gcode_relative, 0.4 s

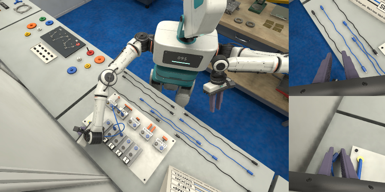R 560 -530 870, -22 -67 -71, -95 31 0, 20. L 343 219 1057, 39 28 -88, 57 -82 0, 28. Base. Camera 737 -93 1767, -48 -9 -87, -19 98 0

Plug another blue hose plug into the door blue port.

T1 G91 G1 X2.3 Y-0.6 Z0.5 A0.0 B0.0 C0.0 S19.6
